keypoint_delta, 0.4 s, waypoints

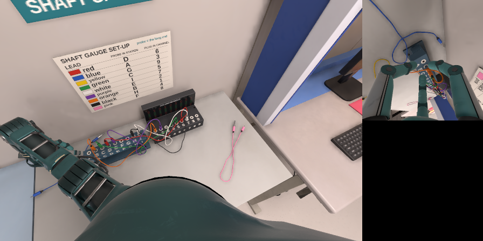R -457 663 282, 22 90 38, 44 -44 79, 30, tips 0 -23 153, 20 12 153, -20 12 152. Base. Camera 1675, 0 83 56, 100 0 0

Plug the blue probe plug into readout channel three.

R486487497422503435450541438t500500500i500500500m500500500 B500500500
